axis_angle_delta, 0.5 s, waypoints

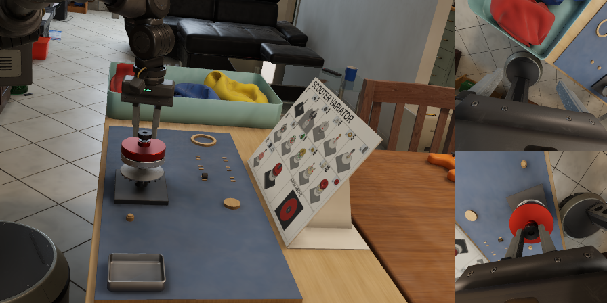R 286 -564 160, 0 0 -100, -89 46 0, 30. L 386 -28 324, 0 0 -100, 0 -100 0, 110. Base. Camera -190 -1580 623, 52 75 -40, 85 -52 13

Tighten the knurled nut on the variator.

right position: 0.0 0.0 0.0; rotation: 0.00 0.00 -1.00 46.2; gripper: 2.5
base: 0.0 0.0 0.0
